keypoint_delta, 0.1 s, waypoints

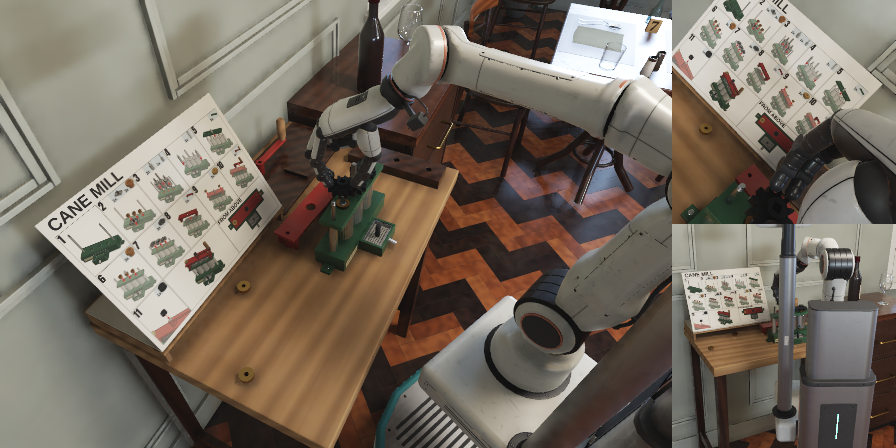R 17 583 678, -3 100 -2, -98 -3 19, 33, tips 22 41 175, 33 95 177, 9 97 177, -14 60 80, -31 60 72. Camera 792, 0 73 69, 100 0 0

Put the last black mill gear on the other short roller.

R500510502488498503518500497t501519494i500492498m499491496r500500500l501500500
